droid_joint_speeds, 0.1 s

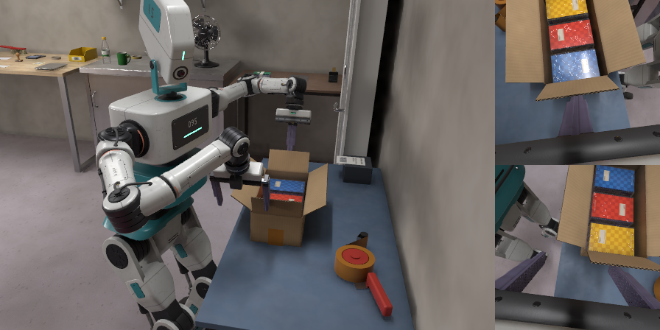R joints 81 46 -66 114 -74 88 -36, 378 -92 162, -11 41 -91, 97 26 0, 128. L joints 84 90 -71 119 -66 84 -44, 361 321 159, 11 -41 -91, -96 -27 1, 0. Torso joints 325. Base. Camera 867 -1040 773, -41 81 -42, 89 45 1

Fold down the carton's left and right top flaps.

[0.00, -0.45, -0.13, 0.06, -0.23, -0.17, 0.45, 0.00, -0.03, -0.45, 0.05, 0.15, -0.20, -0.12, 0.57, 1.00, 0.000, 0.000, 0.000, 0.00]
